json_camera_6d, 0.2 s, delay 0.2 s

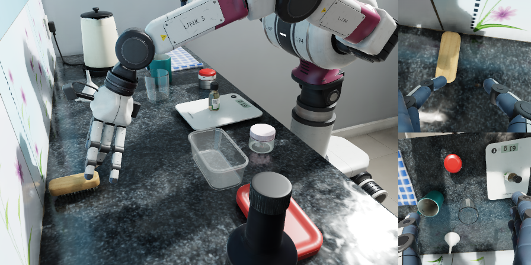R -23 -376 905, 1 85 52, 35 48 -80, 126, tips 0 -75 145, 23 74 147, 0 74 147, -23 74 147. L -221 41 636, -44 85 29, -40 -47 78, 53, tips 0 37 145, 23 -100 131, 0 -34 146, -23 -100 131. Camera 1330, -1 -85 -52
{"right": {"position": [-0.023, -0.376, 0.905], "rotation": [0.936, -0.189, 0.298, 0.352, 0.485, -0.800], "gripper": 0.126, "thumb": [0.000, -0.075, 0.145], "index": [0.023, 0.074, 0.147], "middle": [0.000, 0.074, 0.147], "ring": [-0.023, 0.074, 0.147]}, "left": {"position": [-0.221, 0.041, 0.636], "rotation": [-0.804, -0.229, -0.549, -0.400, -0.473, 0.785], "gripper": 0.053, "thumb": [0.000, 0.037, 0.145], "index": [0.023, -0.100, 0.131], "middle": [0.000, -0.034, 0.146], "ring": [-0.023, -0.100, 0.131]}}

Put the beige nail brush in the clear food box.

{"right": {"position": [-0.023, -0.375, 0.905], "rotation": [0.936, -0.189, 0.298, 0.353, 0.485, -0.800], "gripper": 0.126, "thumb": [0.000, -0.075, 0.145], "index": [0.023, 0.074, 0.147], "middle": [0.000, 0.074, 0.147], "ring": [-0.023, 0.074, 0.147]}, "left": {"position": [-0.219, 0.077, 0.616], "rotation": [-0.831, -0.242, -0.500, -0.341, -0.488, 0.803], "gripper": 0.052, "thumb": [0.000, 0.036, 0.145], "index": [0.023, -0.102, 0.129], "middle": [0.000, -0.033, 0.146], "ring": [-0.023, -0.103, 0.129]}}
